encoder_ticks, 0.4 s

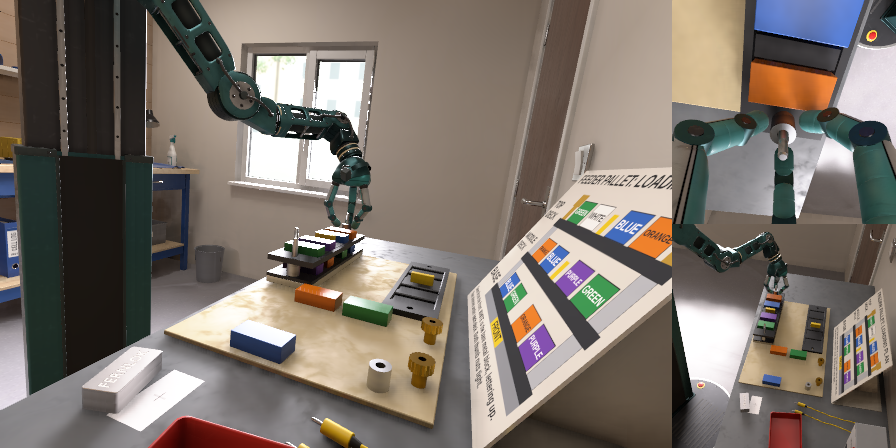R joints -82 33 60 -39 -85 -101, 220 479 92, 0 0 -100, -100 -6 0, 32, tips 0 -25 152, 21 12 152, -21 12 152. Torso joints 827. Base. Camera 799 -158 235, -69 71 -17, 70 71 10
1118,2424,2729,1600,1085,901,32,0,-25,152,21,12,152,-21,12,152,827,0,0,2048

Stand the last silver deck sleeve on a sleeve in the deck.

1122,2419,2835,1603,1009,834,34,0,-25,152,21,12,152,-22,12,152,827,0,0,2048
